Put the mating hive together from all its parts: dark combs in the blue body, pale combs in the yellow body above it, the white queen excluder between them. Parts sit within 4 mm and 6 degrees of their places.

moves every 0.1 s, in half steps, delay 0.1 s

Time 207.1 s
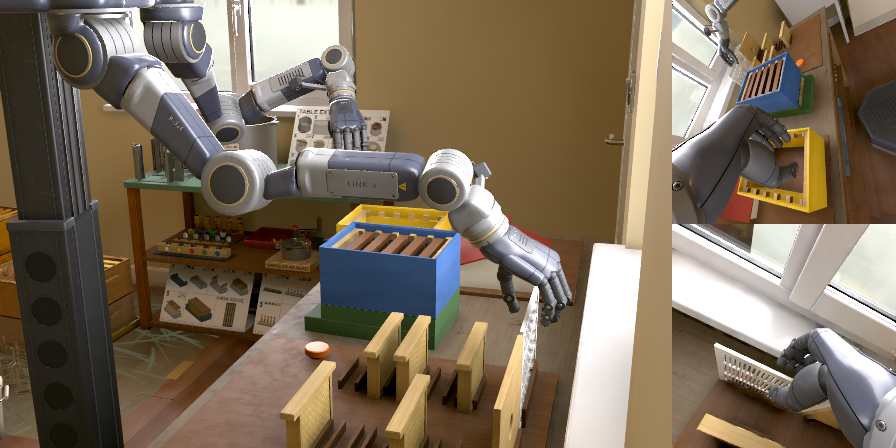C516 R570605515508597524594500466030t515524625i521569626m504569625r488570622l473571610e465560531 L503586678500600499487501599029t515475624i521431626m504431626r488431621l472429609e434566713

Ri500493500m500495500r500494500l500495500
Rt500505500i500493500m500495500r500494500l500494499
Rt500505500i500493500m500495500r500494500l500494499
Rt500505500i500493500m500495500r500494500l500494500
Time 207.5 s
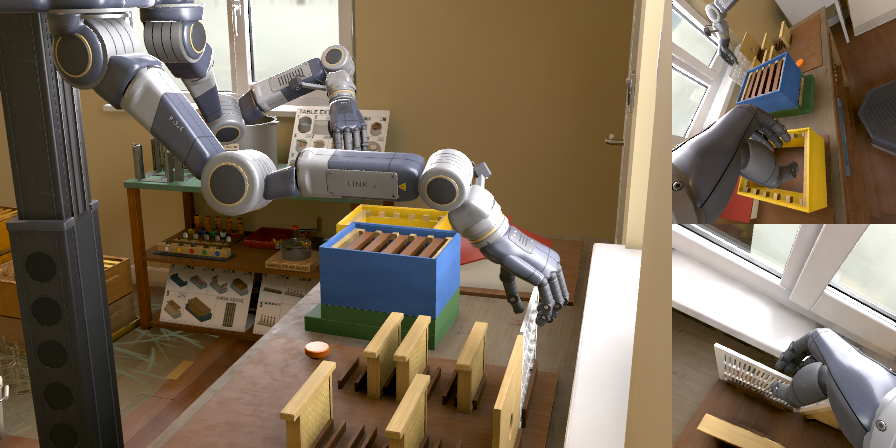C516 R570605515508597524594500466015t515532625i521560626m504563625r488562622l473564609e465560531 L503586678500600499487501599029t515475624i521431626m504431626r488431621l472429609e434566713

Rt500505500i500493500m500495500r500494499l500496500
Rt500506499i500494499m500495500r500494499l500496500
Rt500506500m500495500r500494500l500495500
Rt500501500m500495500l500495500
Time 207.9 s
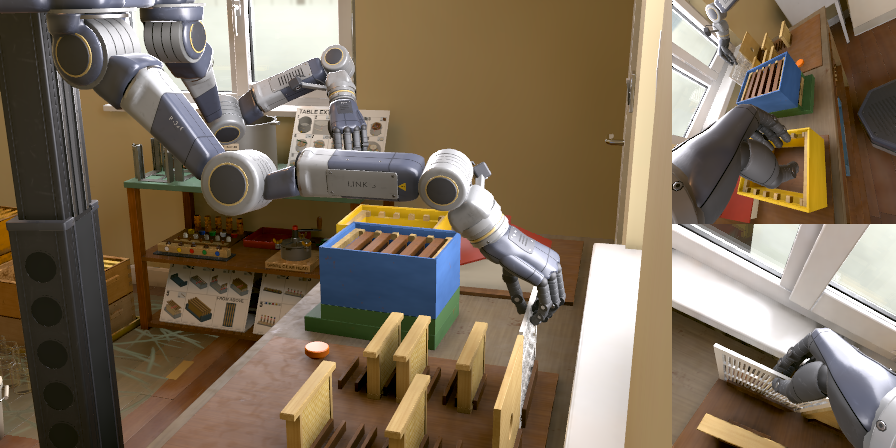C516 R570605515508597524594500466005t515536625i522554626m504557625r488555621l473559609e465560531 L503586678500600499487501599029t515475624i521431626m504431626r488431621l472429609e434566713

Rm500495500r500501500l500495500
Rt500511496i499494498m500499499r500498499l500494500
Rt502525490i498488495m500497497r500497499
Rt504536483i498482492m500494495r500496498
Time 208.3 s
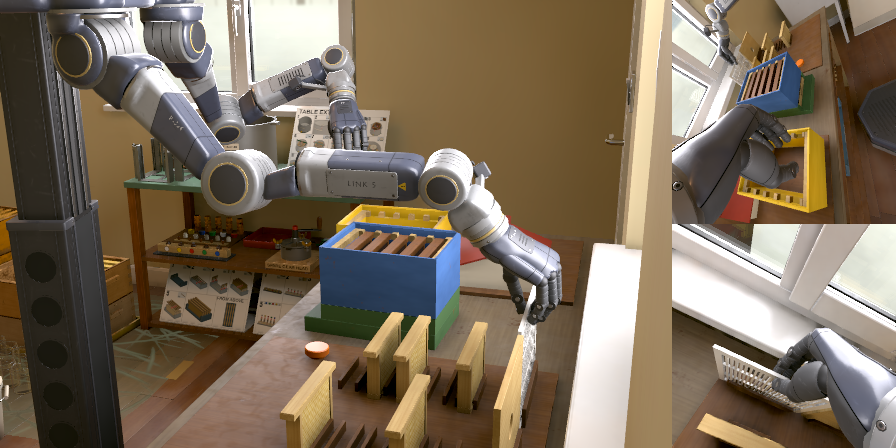C516 R570605515508597524594500466002t515537625i521552626m504553625r488553622l472552609e465560531 L503586678500600499487501599029t515475624i521431626m504431626r488431621l472429609e434566713

Rt505537481i498480491m500492496r501495498l501497499
Rr501494498
Rt505535482r501495498l502496499
hold
Rr501495497
hold
